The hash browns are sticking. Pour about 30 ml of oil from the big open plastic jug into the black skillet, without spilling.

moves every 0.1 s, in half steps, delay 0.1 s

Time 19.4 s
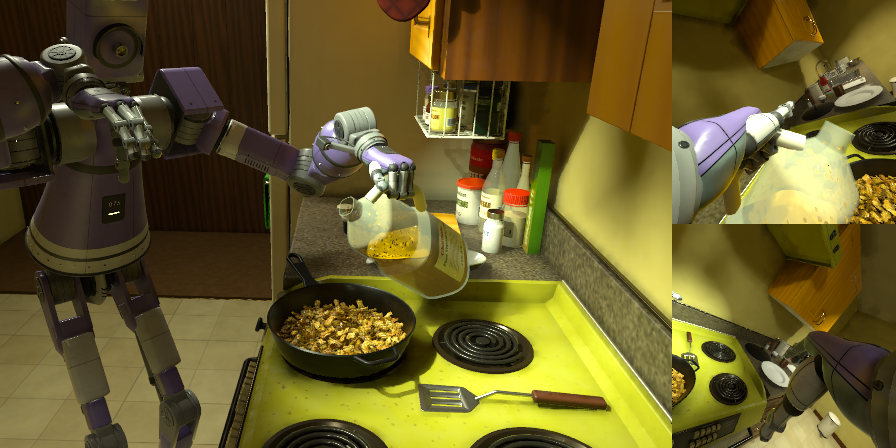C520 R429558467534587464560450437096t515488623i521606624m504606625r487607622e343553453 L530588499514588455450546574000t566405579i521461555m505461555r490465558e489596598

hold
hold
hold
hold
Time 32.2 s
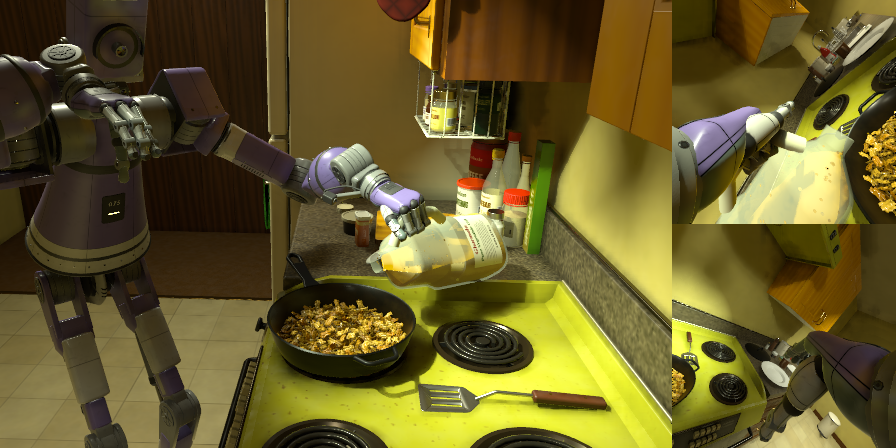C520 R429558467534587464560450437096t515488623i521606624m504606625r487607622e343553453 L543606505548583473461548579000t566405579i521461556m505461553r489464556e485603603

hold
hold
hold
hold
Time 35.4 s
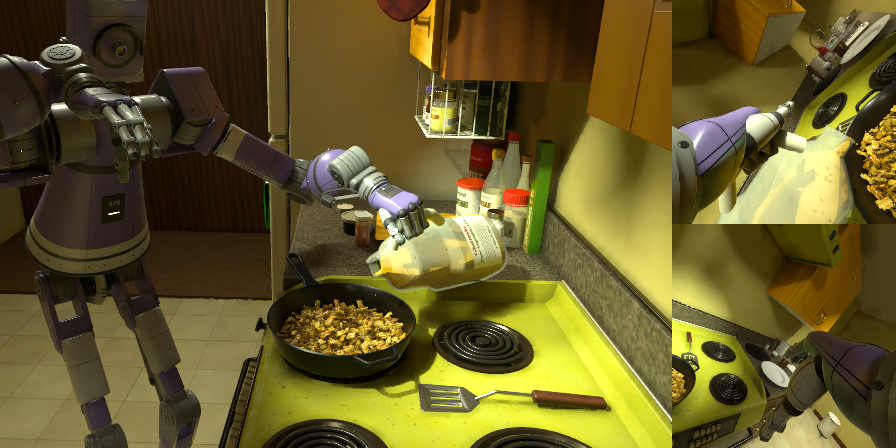C520 R429558467534587464560450437096t515488623i521606624m504606625r487607622e343553453 L542607505549583475462547579000t566405579i521461556m505461553r489464556e485604602

hold
hold
hold
L494496500501500499500
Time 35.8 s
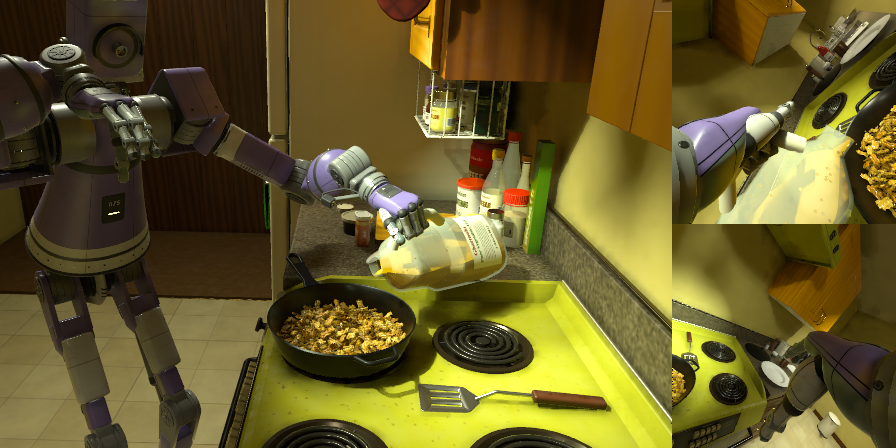C520 R429558467534587464560450437096t515488623i521606624m504606625r487607622e343553453 L542607505549583475462547579000t566405579i521461556m505461553r489464556e485604602

L493498499503500497500
hold
hold
hold
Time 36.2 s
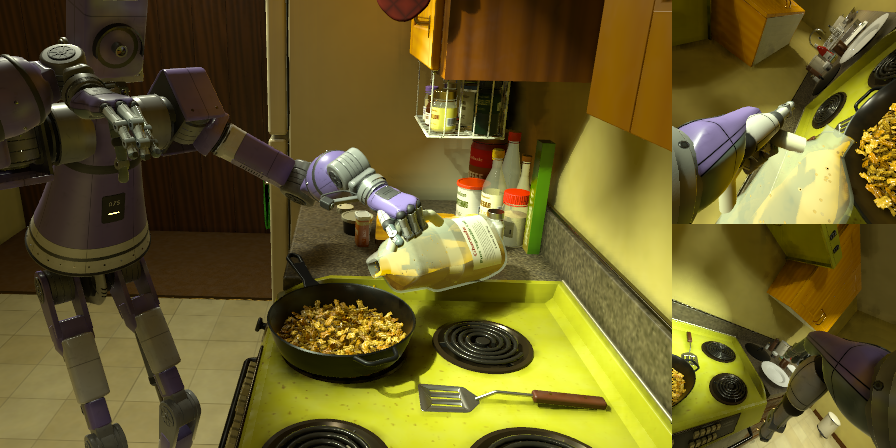C520 R429558467534587464560450437096t515488623i521606624m504606625r487607622e343553453 L542607505550583475462547580000t566405579i521461556m505461553r489464556e485604602

hold
hold
hold
hold
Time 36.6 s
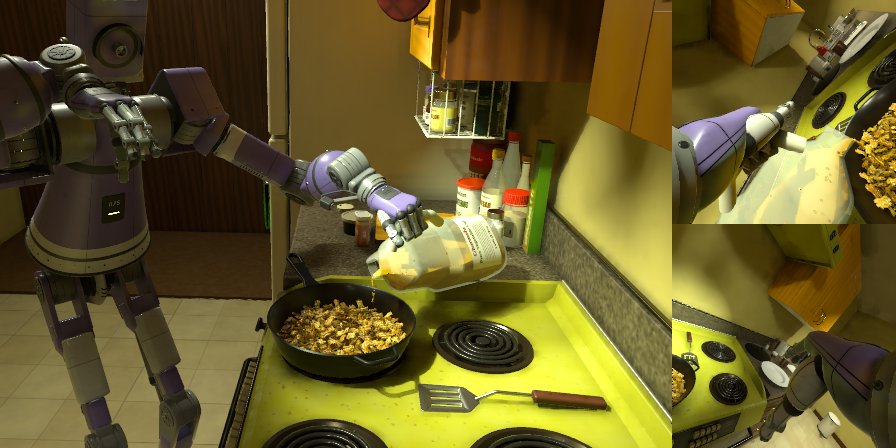C520 R429558467534587464560450437096t515488623i521606624m504606625r487607622e343553453 L542607505550583475462547580000t566405579i521461555m505461553r489464556e485604602

hold
hold
hold
hold
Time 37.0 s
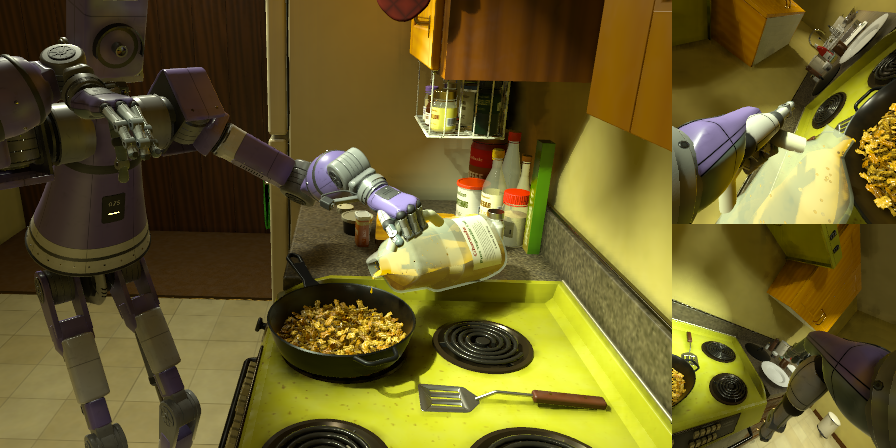C520 R429558467534587464560450437096t515488623i521606624m504606625r487607622e343553453 L542607505550583475462547580000t566405579i521461555m505461553r489464556e485604602

hold
hold
hold
hold
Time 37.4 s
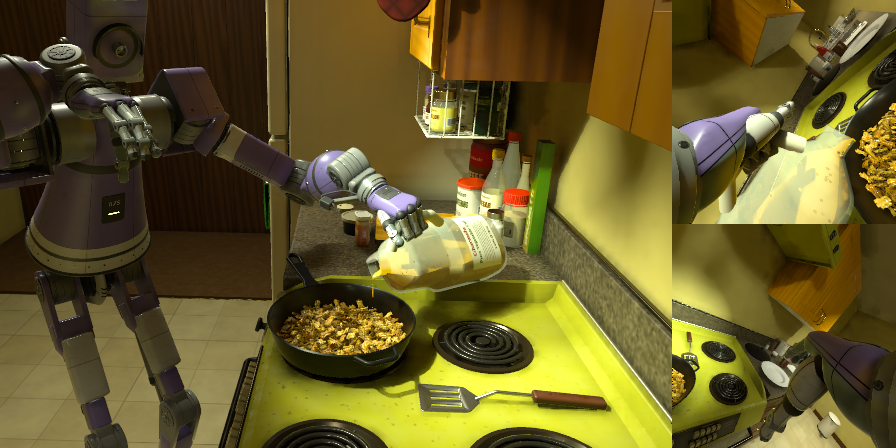C520 R429558467534587464560450437096t515488623i521606624m504606625r487607622e343553453 L542607505550583475462547580000t566405579i521461555m505461553r489464556e485604602

hold
hold
hold
hold
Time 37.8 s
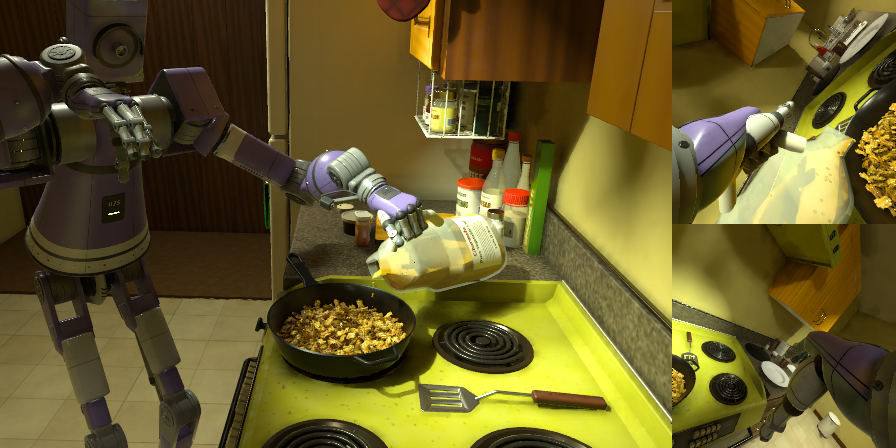C520 R429558467534587464560450437096t515488623i521606624m504606625r487607622e343553453 L542607505550583475462547580000t566405579i521461555m505461553r489464556e485604602

hold
L496496499
L494498497
hold
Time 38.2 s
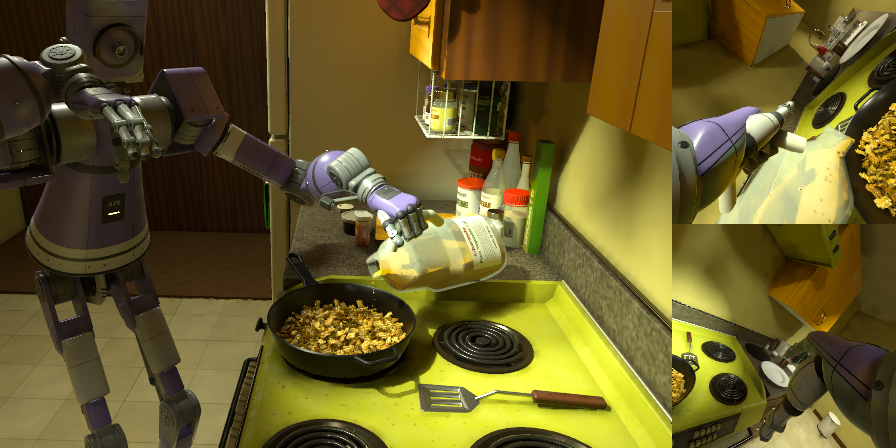C520 R429558467534587464560450437096t515488623i521606624m504606625r487607622e343553453 L542608504550583475462547580000t566405579i521461555m505461553r489464556e485604602

L494494500503498500500
hold
L497494500501500499500
hold
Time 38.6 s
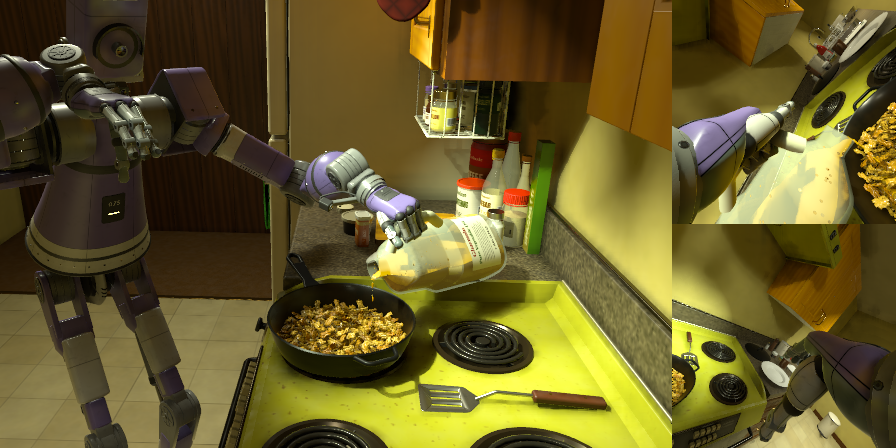C520 R429558467534587464560450437096t515488623i521606624m504606625r487607622e343553453 L541608504551583476462547580000t566405579i521461556m505461553r489464556e484604602

hold
L497494503500498503500
hold
L499494501499500501500
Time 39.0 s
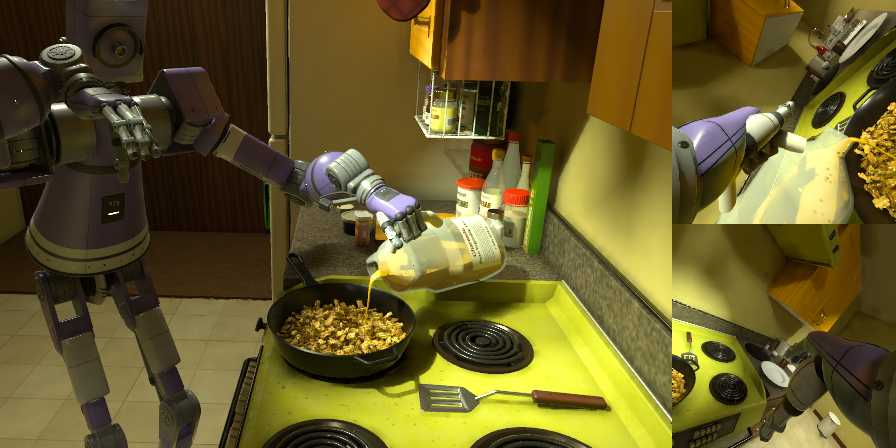C520 R429558467534587464560450437096t515488623i521606624m504606625r487607622e343553453 L541608504550583475462547580000t566405579i521461555m505461553r489464555e484604602

hold
hold
hold
hold
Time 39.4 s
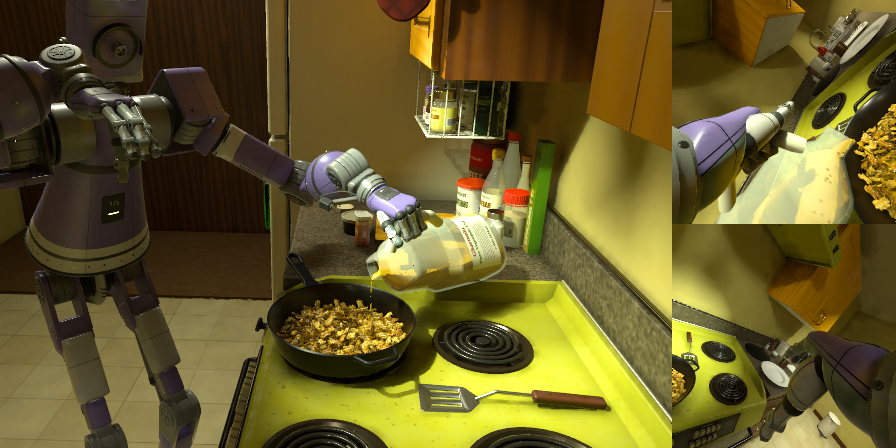C520 R429558467534587464560450437096t515488623i521606624m504606625r487607622e343553453 L541608504550583475462547580000t566405579i521461555m505461553r489464555e484604602

hold
hold
hold
hold
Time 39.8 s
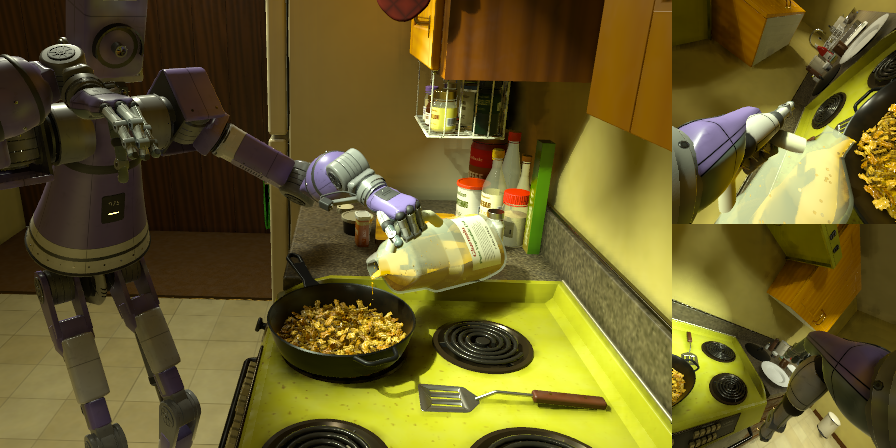C520 R429558467534587464560450437096t515488623i521606624m504606625r487607622e343553453 L541608504550583475462547580000t566405579i521461555m505461553r489464555e484604602

hold
hold
hold
hold
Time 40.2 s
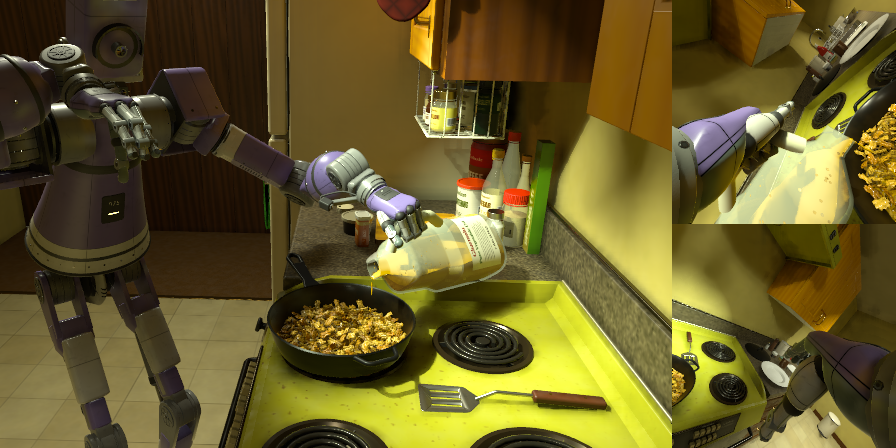C520 R429558467534587464560450437096t515488623i521606624m504606625r487607622e343553453 L541608504550583475462547580000t566405579i521461555m505461553r489464555e484604602

hold
hold
hold
hold
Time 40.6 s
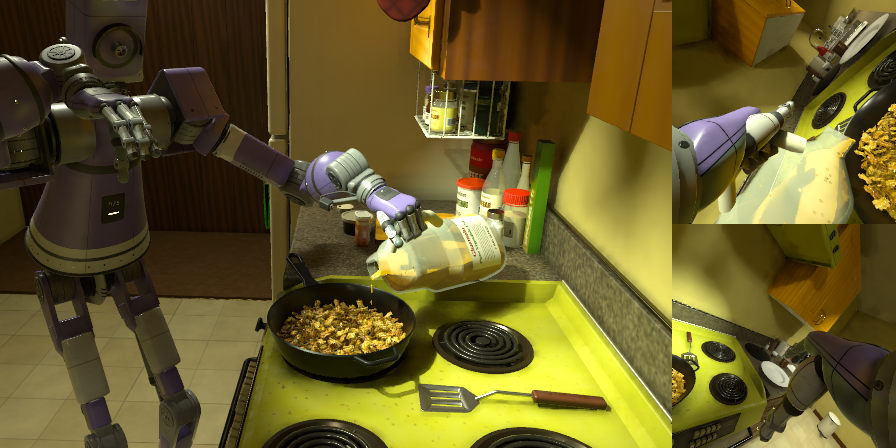C520 R429558467534587464560450437096t515488623i521606624m504606625r487607622e343553453 L541608504550583475462547580000t566405579i521461555m505461553r489464555e484604602

hold
hold
hold
hold
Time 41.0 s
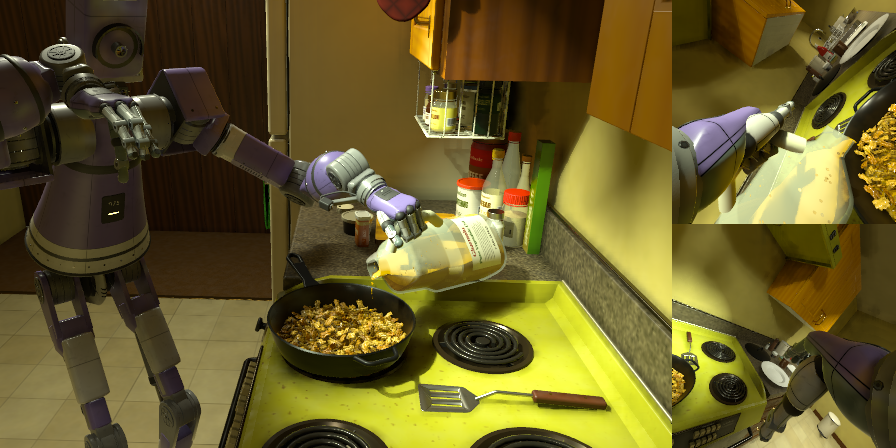C520 R429558467534587464560450437096t515488623i521606624m504606625r487607622e343553453 L541608504550583475462547580000t566405579i521461555m505461553r489464555e484604602

hold
hold
hold
hold
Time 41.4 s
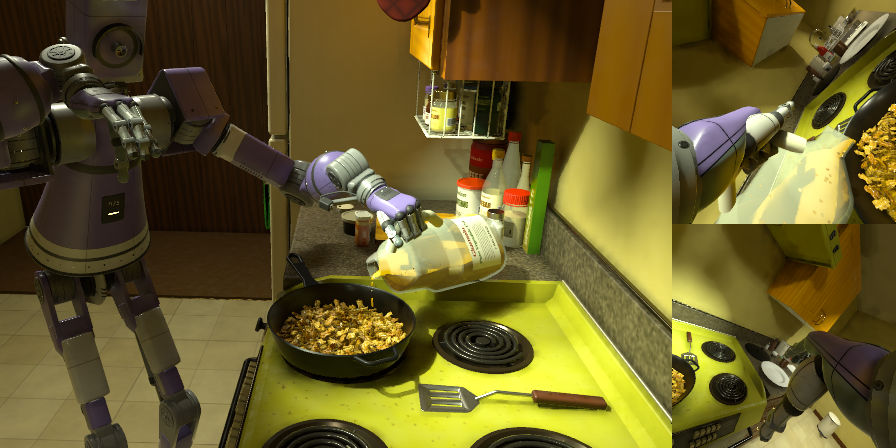C520 R429558467534587464560450437096t515488623i521606624m504606625r487607622e343553453 L541608504550583475462547580000t566405579i521461555m505461553r489464555e484604602

hold
hold
hold
hold
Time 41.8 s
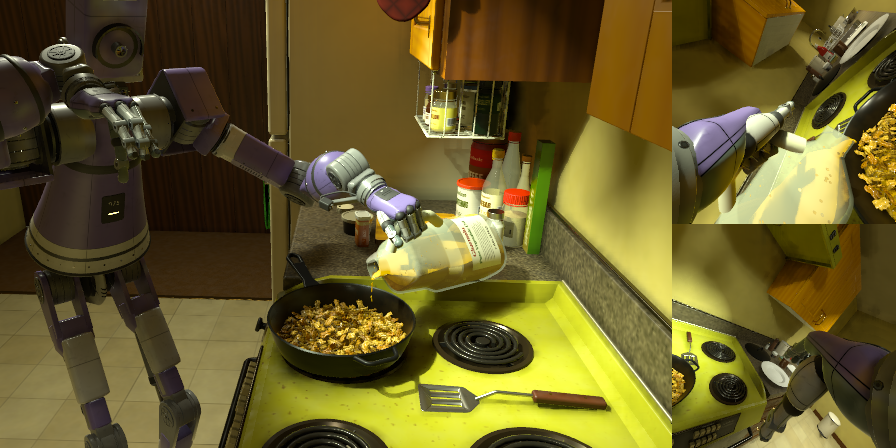C520 R429558467534587464560450437096t515488623i521606624m504606625r487607622e343553453 L541608504550583475462547580000t566405579i521461555m505461553r489464555e484604602

L497496500
L496498499
hold
hold
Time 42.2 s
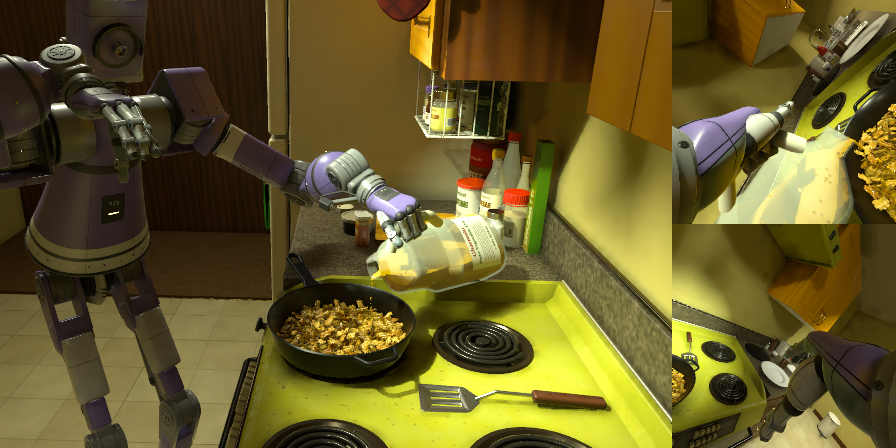C520 R429558467534587464560450437096t515488623i521606624m504606625r487607622e343553453 L541608504550583475462547580000t566405579i521461555m505461553r489464555e484604602

hold
hold
hold
hold
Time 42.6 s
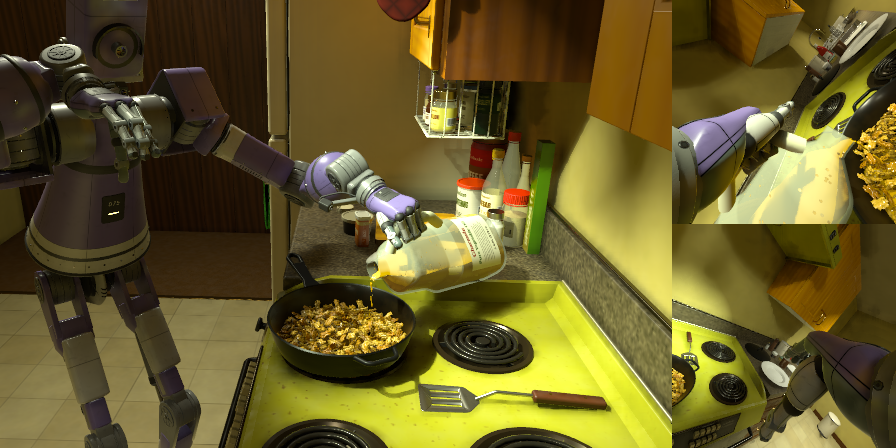C520 R429558467534587464560450437096t515488623i521606624m504606625r487607622e343553453 L541608504550583475462547580000t566405579i521461555m505461553r489464555e484605602

hold
hold
hold
hold
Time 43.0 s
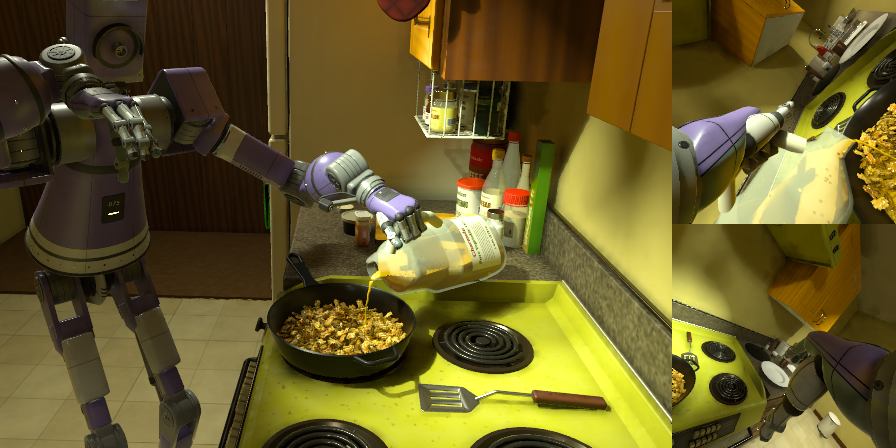C520 R429558467534587464560450437096t515488623i521606624m504606625r487607622e343553453 L541608504550583475462547580000t566405579i521461555m505461553r489464555e484605602

hold
hold
hold
hold
